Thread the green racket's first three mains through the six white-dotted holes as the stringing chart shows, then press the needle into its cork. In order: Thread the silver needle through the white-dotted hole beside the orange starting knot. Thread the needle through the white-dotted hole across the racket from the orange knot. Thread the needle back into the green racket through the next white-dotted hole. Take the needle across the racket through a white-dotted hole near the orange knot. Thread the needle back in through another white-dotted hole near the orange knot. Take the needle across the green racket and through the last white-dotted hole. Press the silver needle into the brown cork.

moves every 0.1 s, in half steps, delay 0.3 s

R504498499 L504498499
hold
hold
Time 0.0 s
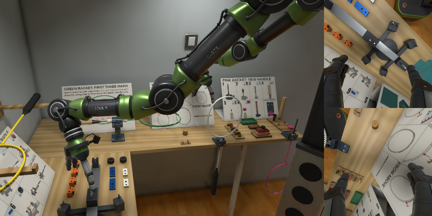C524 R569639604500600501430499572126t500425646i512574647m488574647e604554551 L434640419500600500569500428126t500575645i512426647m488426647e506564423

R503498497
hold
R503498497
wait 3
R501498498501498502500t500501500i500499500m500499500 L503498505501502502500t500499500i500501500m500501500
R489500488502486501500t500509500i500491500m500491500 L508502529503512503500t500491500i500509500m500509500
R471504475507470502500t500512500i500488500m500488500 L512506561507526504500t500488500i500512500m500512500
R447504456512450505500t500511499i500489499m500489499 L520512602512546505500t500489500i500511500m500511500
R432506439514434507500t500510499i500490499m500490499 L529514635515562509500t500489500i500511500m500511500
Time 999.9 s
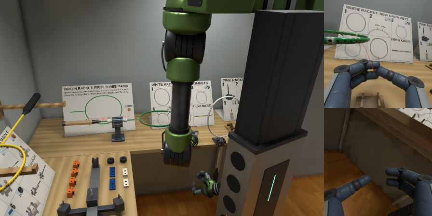C524 R552727518447522582560442555029t500477630i512522631m488522631e619624498 L540673561495504600600496505000t500505629i512495630m488495630e517624434

L502500483
L502500483
L502500483
L502500485
L501500487
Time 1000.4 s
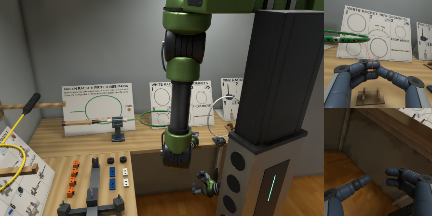C524 R552727518447522582560442555029t500477630i512522631m488522631e619624498 L541673558495504600600496505000t500505629i512495630m488495630e516624431

L502500491
hold
hold
hold
hold
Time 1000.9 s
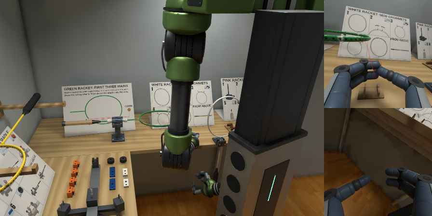C524 R552727518447522582560442555029t500477630i512522631m488522631e619624498 L541673556495504600600496505000t500505629i512495630m488495630e516623429

hold
hold
hold
hold
hold
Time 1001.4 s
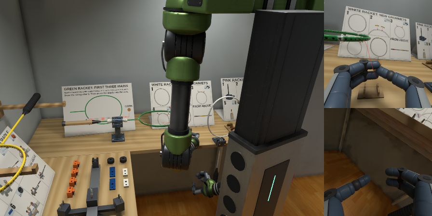C524 R552727518447522582560442555029t500477630i512522631m488522631e619624498 L541673556495504600600496505000t500505629i512495630m488495630e516623429

hold
hold
hold
L500500508i500501500m500501500
L500500516t500505500i500496500m500496500
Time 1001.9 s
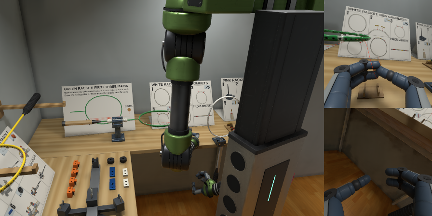C524 R552727518447522582560442555029t500477630i512522631m488522631e619624498 L541673556495504600600496505000t500505629i512495630m488495630e516623429

L500500523t500513501i500488501m500488501
L500500525t500516501i500485501m500485501
L498500525i500488501m500488501
L496500524t500507500i500493500m500493500
L496500524
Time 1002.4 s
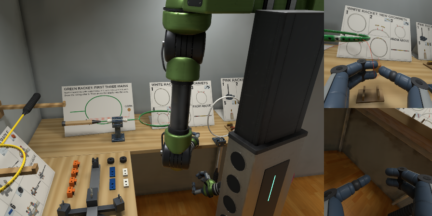C524 R552727518447522582560442555029t500477630i512522631m488522631e619624498 L541673558495504600600496505007t500513629i512488630m488488630e516623431

L496498524t500501500
L496498517
hold
hold
hold
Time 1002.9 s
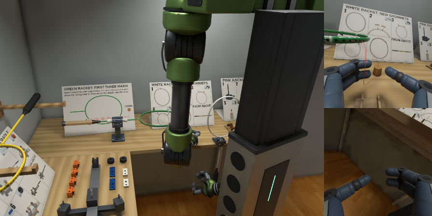C524 R552727518447522582560442555029t500477630i512522631m488522631e619624498 L540673563495504600600496505026t500522629i512479631m488479631e517624435

hold
L501500504502504501500
L501500510503510503500
L501502518505516505500
L502504522505520505500
L501506527505522505500
L501508527505520505500
